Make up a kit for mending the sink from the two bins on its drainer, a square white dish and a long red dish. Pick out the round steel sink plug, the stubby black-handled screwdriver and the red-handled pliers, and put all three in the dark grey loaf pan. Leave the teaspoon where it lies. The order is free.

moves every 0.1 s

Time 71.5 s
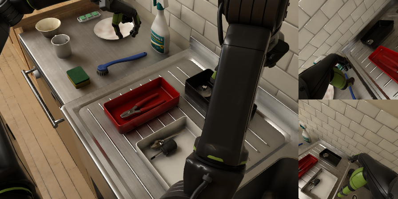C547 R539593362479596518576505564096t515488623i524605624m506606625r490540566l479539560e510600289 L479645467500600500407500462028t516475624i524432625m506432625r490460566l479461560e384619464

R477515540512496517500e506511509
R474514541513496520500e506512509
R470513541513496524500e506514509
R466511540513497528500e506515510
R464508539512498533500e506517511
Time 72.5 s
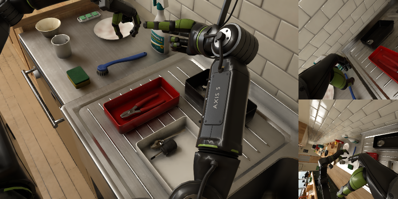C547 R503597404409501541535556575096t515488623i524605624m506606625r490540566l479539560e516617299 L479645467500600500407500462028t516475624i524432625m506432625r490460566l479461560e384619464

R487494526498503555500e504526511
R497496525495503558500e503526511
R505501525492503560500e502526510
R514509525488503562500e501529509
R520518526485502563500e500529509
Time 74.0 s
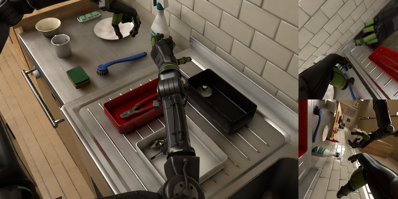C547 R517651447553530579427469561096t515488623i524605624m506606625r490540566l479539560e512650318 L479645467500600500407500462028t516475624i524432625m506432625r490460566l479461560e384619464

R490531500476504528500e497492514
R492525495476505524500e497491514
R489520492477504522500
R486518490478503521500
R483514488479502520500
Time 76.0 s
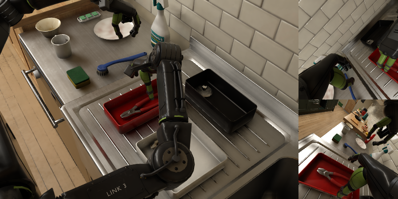C547 R492670426497600502451497587096t515488623i524605624m506606625r490540566l479539560e507640333 L479645467500600500407500462028t516475624i524432625m506432625r490460566l479461560e384619464

R499499498
R499500498t500505501i500493501m500494500
R499503497t500512501i500485501m500488500
R499506496t500512501i500486501m500488500
R498509496t500513500i500489500m500488500
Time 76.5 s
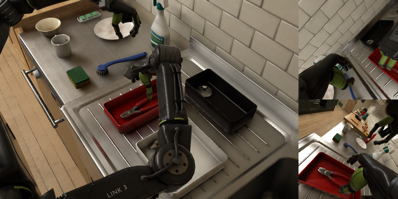C547 R491672426497600502451497587078t515500624i524591626m506594625r490540566l479539560e508641332 L479645467500600500407500462028t516475624i524432625m506432625r490460566l479461560e384619464

R498512496t500512500i500490500m500488500
R498517497t500506500i500496500m500489500
R499521497t500506500i500496500m500495500
R499525498t500505500
R500528498t501519498i499490499m500493498r500500498l500500498
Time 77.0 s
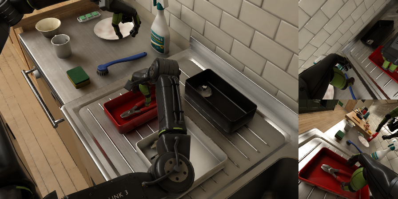C547 R490683425497600502451497587056t515512624i524582626m506583625r490540566l479539560e508647330 L479645467500600500407500462028t516475624i524432625m506432625r490460566l479461560e384619464

R500527499t500506500i500497500m500496500r500500499l500500499
R500524499t500497500i500501500m501500500r500500501l500500501
R500521499r500500501l500500501
R500517498
R499508498m500501500
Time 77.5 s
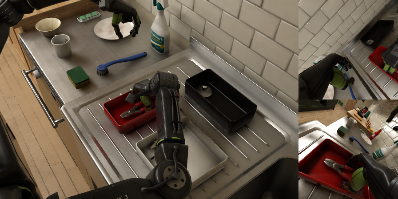C547 R491694425497600502451496587054t515513624i523581625m507581625r490540566l478539560e506654329 L479645467500600500407500462028t516475624i524432625m506432625r490460566l479461560e384619464

hold
R499505499
Rt500498501
Rt500505501i500495500
R499504499
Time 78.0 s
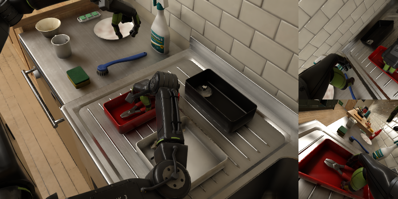C547 R491694425497600502451497587052t515513625i523579626m507581625r490540566l478539560e506654330 L479645467500600500407500462028t516475624i524432625m506432625r490460566l479461560e384619464

R499503499i500495500
Ri500501500
Ri500501500
Rt500505500
hold
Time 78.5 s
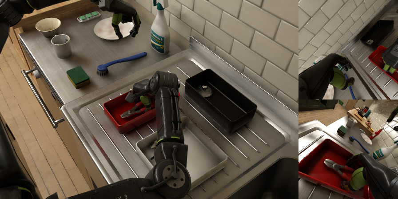C547 R491694425497600502451497587052t515514625i524579626m507581625r490540566l478539560e506654330 L479645467500600500407500462028t516475624i524432625m506432625r490460566l479461560e384619464

hold
L500499499
Rt500505499
Rt500501499
Rt500511498i500495499m500495499r500500499l500500499
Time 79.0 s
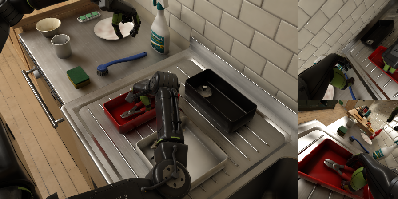C547 R491694425497600502451497587051t515514624i524579626m507581625r490540566l478539559e506654330 L479645467500600500407500462028t516475624i524432625m506432625r490460566l479461560e384619464

Rt501521496i499490498m499490498r500500497l501500497
Rt502529494i499486498m499487497
Rt502525494r500500497l501501497
Rt502526494i499487498m500487497r500500497l501501497
Ri499486498
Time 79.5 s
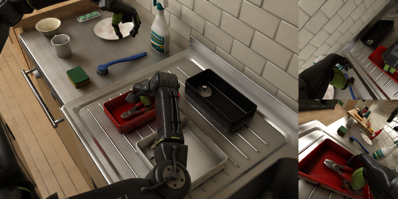C547 R491694425497600502451497587043t515519624i523575625m506578624r490540561l479540555e506654330 L479645467500600500407500462028t516475624i524432625m506432625r490460566l479461560e384619464

Rr500500497l500500498
hold
Rt502527493i499487497r500501497l500500498
hold
hold
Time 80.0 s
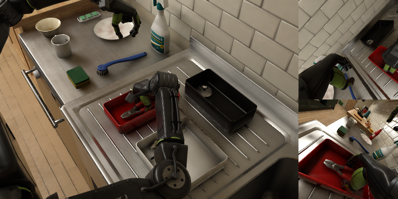C547 R491694425497600502451497587043t515518624i524575625m507577625r490541558l479540552e506654330 L479645467500600500407500462028t516475624i524432625m506432625r490460566l479461560e384619464

Rr500501498l500501499
hold
hold
Rt503527493r499501499l500501499
R499501498
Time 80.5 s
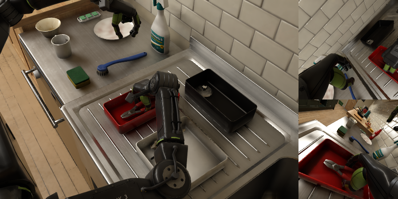C547 R491694425497600502451497587043t515519624i524575625m507578625r490542556l478541551e506654330 L479645467500600500407500462028t516475624i524432625m506432625r490460566l479461560e384619464

R499495498
R499486498
R499474499e503485501
R499466498e504479501
R500460498501501500500
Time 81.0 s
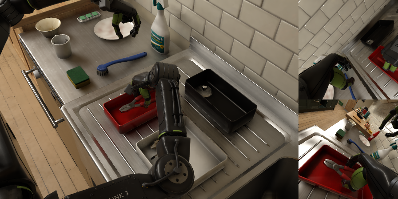C547 R491683425497600502451497587043t515519624i524575625m507578625r490542556l478542551e508648330 L479645467500600500407500462028t516475624i524432625m506432625r490460566l479461560e384619464

R501458498500503500500
R505462498500505500500
R509469499500506500500
R516479498500505500500
R518487498500504500500
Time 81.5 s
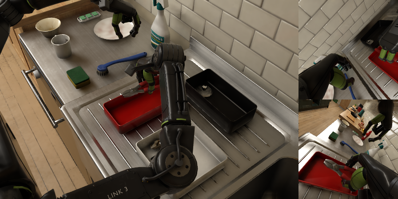C547 R496668425497600502459497591043t515519624i524575625m507577625r490542556l478542551e509639330 L479645467500600500407500462028t516475624i524432625m506432625r490460566l479461560e384619464

R512494498
R504497498
hold
hold
hold
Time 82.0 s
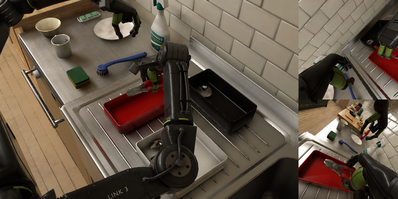C547 R498667425497600502460497592043t515519624i524575625m507577625r490542556l478542551e509639330 L479645467500600500407500462028t516475624i524432625m506432625r490460566l479461560e384619464

hold
R499498498
R499498497
hold
hold
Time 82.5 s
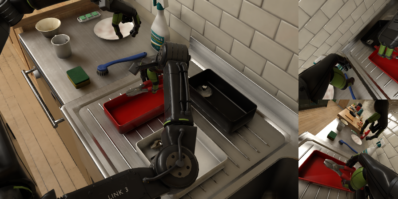C547 R498667425497600502460497592043t515519624i524575625m507577625r490542556l478542551e509639330 L479645467500600500407500462028t516475624i524432625m506432625r490460566l479461560e384619464

hold
R512498499501507500500
R525497499501514500500
R530497498501517500500
R528498497501518500500
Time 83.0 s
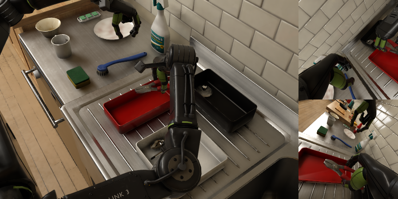C547 R508667425497600504479496598043t515519624i524575625m507577625r490542556l478542551e510638327 L479645467500600500407500462028t516475624i524432625m506432625r490460566l479461560e384619464

R526498498501519500500
R525497498500519500500e502492497
R524497499500519500500e501492497
R522498499501519500500e501495498
R521499498501519499500e501495498
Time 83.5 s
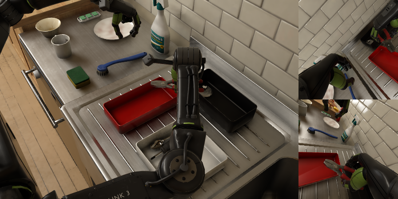C547 R521667425498600505515496599042t515519624i524575625m507577625r490542556l478542551e511635325 L479645467500600500407500462028t516475624i524432625m506432625r490460566l479461560e384619464

R521498498501519499500
R521497498501519500500
R520498498500518500500
R521498498500518499500
R520497499501519499500
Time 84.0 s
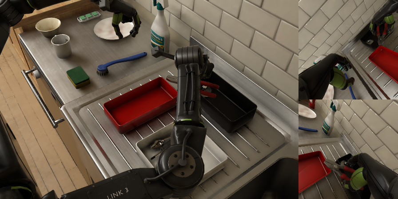C547 R533667425501600506548495587042t515519624i524575625m507577625r490542556l478542551e511633325 L479645467500600500407500462028t516475624i524432625m506432625r490460566l479461560e384619464

R520497499501519500500
R521498498500519500500
R522499498500519499500
R522498499501518499500
R523498498500519499500
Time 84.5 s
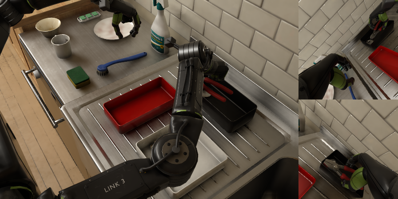C547 R545667425503600506576494565042t515519624i524575625m507577625r490542556l478542551e509631331 L479645467500600500407500462028t516475624i524432625m506432625r490460566l479461560e384619464

R524498498500519499500
R526499499500518499500
R527501499500517500500
R523502499501515499500
R518503498501511499500
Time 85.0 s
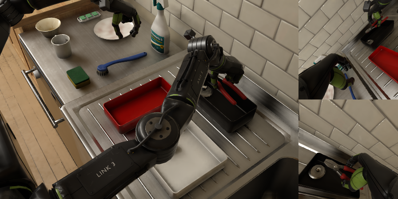C547 R559668426505600505592494539042t515519624i524575625m507577625r490542556l478542551e501629343 L479645467500600500407500462028t516475624i524432625m506432625r490460566l479461560e384619464

R510501497500506499500
hold
hold
hold
hold
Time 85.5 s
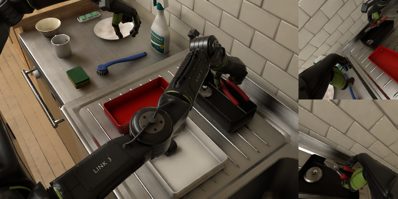C547 R561668426506600504593493536042t515519624i524575625m507577625r490542556l478542551e498629347 L479645467500600500407500462028t516475624i524432625m506432625r490460566l479461560e384619464

hold
hold
R497498497
hold
hold
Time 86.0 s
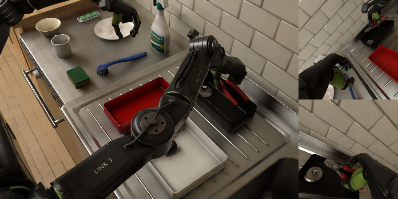C547 R561668426506600504593493536042t515519624i524575625m507577625r490542556l478542551e498629346 L479645467500600500407500462028t516475624i524432625m506432625r490460566l479461560e384619464

hold
R496506497500501500500
R494515497
R496523496500501500500
R498527496e503512497
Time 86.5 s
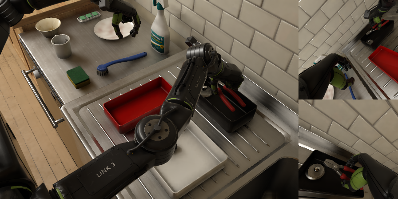C547 R559676425506600504594493534042t515519624i524575625m507577625r490542556l478542551e500632344 L479645467500600500407500462028t516475624i524432625m506432625r490460566l479461560e384619464

R499529495
R501527494
R502523493
R502519494
R501515495
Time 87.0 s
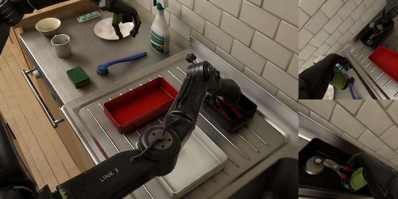C547 R560690423506600504594493534042t515519624i524575625m507577625r490542556l478542551e502639342 L479645467500600500407500462028t516475624i524432625m506432625r490460566l479461560e384619464

R500510496
R499504497
hold
hold
R499498498
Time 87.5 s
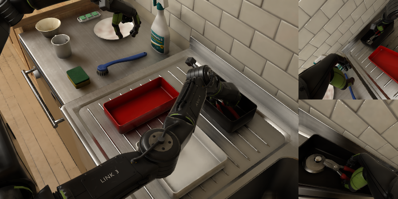C547 R560692423506600504594493534042t515519624i524575625m507577625r490542556l478542551e502641342 L479645467500600500407500462028t516475624i524432625m506432625r490460566l479461560e384619464

R499499498t501520496i499490498m500491498r500501500
Rt500507499i499497499m500497499r500501500
Rt500499500i500501500m500501500r500499500
Rt500497500i500503500m500503500r500499500
Rt500497500i500503500m500503500
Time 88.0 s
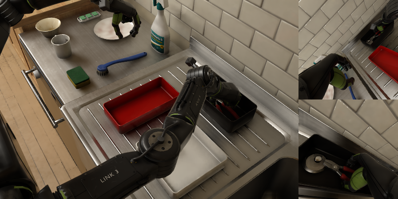C547 R560693423506600504594493535047t515516624i524577625m507579625r490542556l478542551e502641342 L479645467500600500407500462028t516475624i524432625m506432625r490460566l479461560e384619464

hold
R499497497t500498500m500499500r500500501l500499501
R499489498t500498500
R500479498r500499502
R499468498501501500500r500500504l500500503
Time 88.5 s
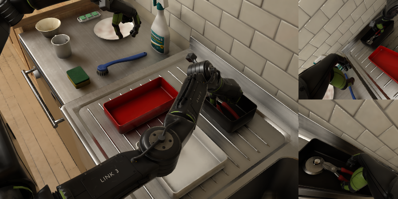C547 R561687423506600504594493534050t515514624i524579625m507579625r490541557l478541552e502639341 L479645467500600500407500462028t516475624i524432625m506432625r490460566l479461560e384619464

R498460497500502500500t500501500i500501500r500499503l501499503
R494457494499508501500t500501500m499500500r500499506l501499506
R488460490499514503500
R481471483500517504500r500500504l501499504e503481496
R476485477500518504500r500500502l500500502e509488488
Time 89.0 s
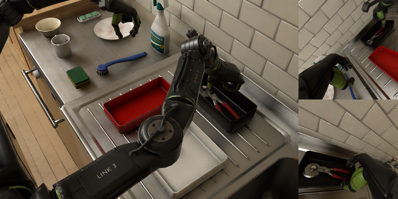C547 R555668418503600503599497514050t515514624i524579625m506579625r490540565l479539559e503628340 L479645467500600500407500462028t516475624i524432625m506432625r490460566l479461560e384619464

R475494474499519504500r500500502l500500501e507495486
R475499476500518505500e506498491
R475501477500518505500
R475499478500518505500
R476501478500519505500
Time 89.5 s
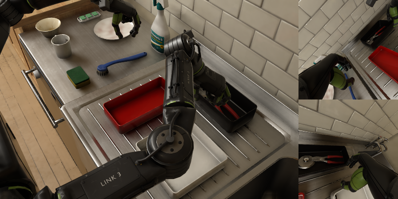C547 R541667406497600503598504480050t515514624i524579625m506579625r490540566l478539559e507627333 L479645467500600500407500462028t516475624i524432625m506432625r490460566l479461560e384619464

R477500478501519505500
R477500478501518505500e503495494
R476501477501518505500e503488492
R476500477501518504500e503487490
R474500477502518504500e503486490
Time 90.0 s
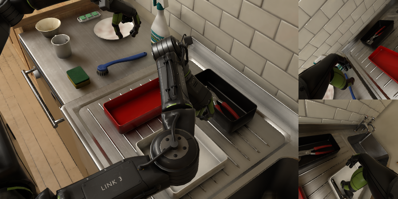C547 R529667395492599508585511449050t515514624i524579625m506579625r490540566l478539559e509624328 L479645467500600500407500462028t516475624i524432625m506432625r490460566l479461560e384620464

R474500476502519505500e503485488
R473502474502519505500e503485486
R473504474502517504500e503486484
R474507476502515503500e502487485
R479510481502512503500e501489489
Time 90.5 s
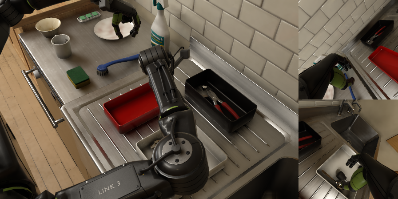C547 R515669383490598515565518426050t515514624i524579625m506579625r490540566l478539559e511616319 L479645467500600500407500462028t516475624i524432625m506432625r490460566l479461560e384620464

R485512486501509503500e501494493
R492509492e500496497
R497503497500502501500e500500500
Re500501501
hold
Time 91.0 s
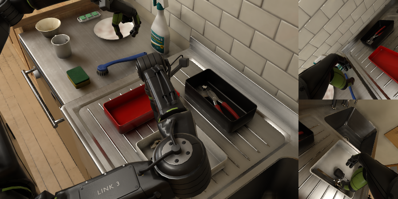C547 R512672380489598517559520422050t515514624i524579625m506579625r490540566l478539559e511614317 L479645467500600500407500462028t516475624i524432625m506432625r490460566l479461560e384619464

R500501498t500504500i500496500m500497500
R500509497500502500500t500507500i500497500r500500499e499499501
R500519497500504500500t500503500i500497500r500501500e498497503
R499527498500504500500t500508499i500496500m500496500r500500499e497497506
R500530498500503499500t500499500i500499500m500500501r500500501e499503506
